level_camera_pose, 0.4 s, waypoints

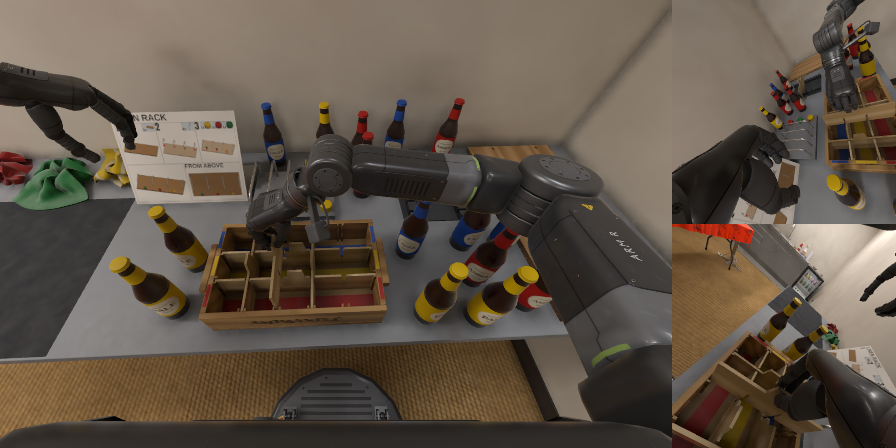R -124 443 290, -7 100 3, -100 -7 -4, 0, tips 15 40 125, 21 55 126, 4 56 126, -12 49 122, -28 51 109. L -377 271 368, 7 100 5, -82 9 -57, 40, tips 15 -19 125, 21 -74 125, 4 -74 126, -13 -75 122, -28 -76 110. Base. Head 0 52. Camera 1415, 0 79 61, 100 0 0
R469611323493600503400493496000t500500500i500500500m500500500r500500500l500500500 L406568342507600505418509443040t500500500i500500500m500500500r500500500l500500500 B500500500 E500500

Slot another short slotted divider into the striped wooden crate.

R469612323493600502400493496000t502514495i499490496m501494497r500501500l500501500 Ll500501500 E499500
